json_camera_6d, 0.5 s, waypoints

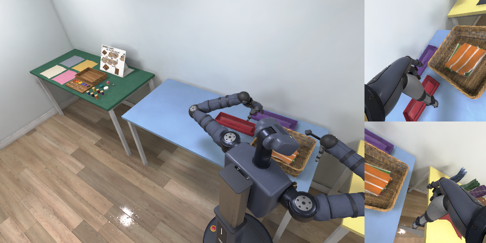R 769 176 1216, 10 72 69, 77 -50 41, 71, tips 15 -12 123, 15 104 124, 7 44 74, -10 40 66, -22 39 60. L 487 -35 1480, 11 72 69, -89 38 -26, 72, tips 15 12 123, 15 -105 124, 6 -44 75, -10 -40 66, -22 -39 60. Base. Camera 1336, -10 -72 -69
{"right": {"position": [0.769, 0.176, 1.216], "rotation": [-0.635, -0.491, 0.596, 0.767, -0.496, 0.407], "gripper": 0.071, "thumb": [0.015, -0.012, 0.123], "index": [0.015, 0.104, 0.124], "middle": [0.007, 0.044, 0.074], "ring": [-0.010, 0.040, 0.066], "little": [-0.022, 0.039, 0.060]}, "left": {"position": [0.487, -0.035, 1.480], "rotation": [0.449, 0.580, -0.679, -0.887, 0.382, -0.260], "gripper": 0.072, "thumb": [0.015, 0.012, 0.123], "index": [0.015, -0.105, 0.124], "middle": [0.006, -0.044, 0.075], "ring": [-0.010, -0.040, 0.066], "little": [-0.022, -0.039, 0.060]}, "base": [0.000, 0.000, 0.000]}

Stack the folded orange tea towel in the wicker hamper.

{"right": {"position": [0.773, 0.177, 1.208], "rotation": [-0.620, -0.494, 0.609, 0.778, -0.488, 0.396], "gripper": 0.071, "thumb": [0.015, -0.011, 0.124], "index": [0.015, 0.106, 0.124], "middle": [0.007, 0.044, 0.074], "ring": [-0.010, 0.040, 0.066], "little": [-0.021, 0.039, 0.060]}, "left": {"position": [0.481, -0.037, 1.476], "rotation": [0.472, 0.568, -0.674, -0.876, 0.391, -0.283], "gripper": 0.072, "thumb": [0.015, 0.012, 0.123], "index": [0.015, -0.106, 0.124], "middle": [0.006, -0.044, 0.075], "ring": [-0.010, -0.040, 0.066], "little": [-0.021, -0.039, 0.060]}, "base": [0.000, 0.000, 0.000]}
